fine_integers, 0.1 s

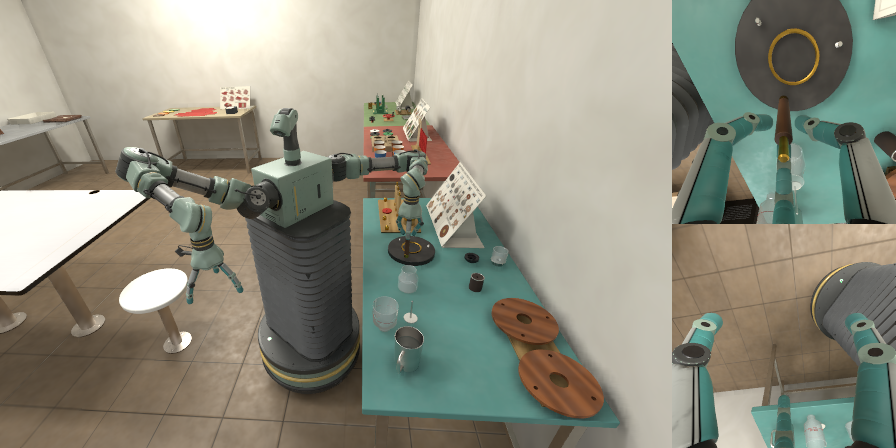R 172 -471 219, 0 0 -100, 0 100 0, 142, tips 0 -82 147, 71 41 147, -71 41 147. L 403 264 143, 0 0 -100, 52 85 0, 30, tips 0 23 146, 20 -11 146, -20 -11 146. Base. Camera 981 -751 867, -61 62 -50, 73 68 -4
17241,-47104,21902,-7,-31402,26,14210,0,-8183,14668,7071,4081,14674,-7074,4082,14672,40256,26447,14259,8498,30231,10,2988,0,2282,14607,2045,-1129,14605,-1957,-1138,14639,0,0,0

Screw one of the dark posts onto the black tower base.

17244,-47104,21890,-5,-31404,12,14210,0,-8180,14669,7068,4079,14675,-7068,4079,14675,40263,26348,14257,-1198,31397,24,2995,0,2234,14602,2037,-1142,14588,-1919,-1109,14637,-2,0,-1
